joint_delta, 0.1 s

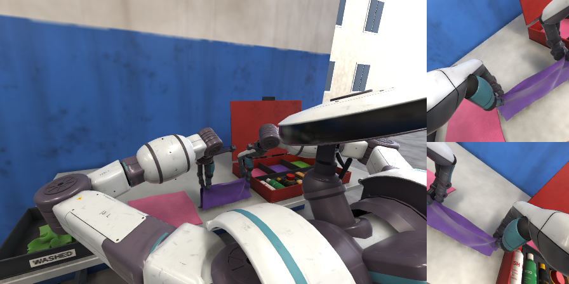R joints 130 58 -86 123 67 -77 64, 702 -176 925, -6 4 -100, 100 7 -6, 0, tips 15 43 154, 27 62 154, 6 64 155. L joints 122 39 -76 119 60 -91 74, 702 27 927, -6 -3 -100, -100 7 5, 2, tips 22 -40 154, 31 -64 155, 6 -62 154. Torso joints 277. Base. Camera -59 343 1361, 87 -40 -28, -41 -91 2

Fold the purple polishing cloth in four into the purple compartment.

R487485495467503507483500t509530489i501482492m501490495 L489494494468501517481498t500480494i498512495m501505497 T502 B500500500
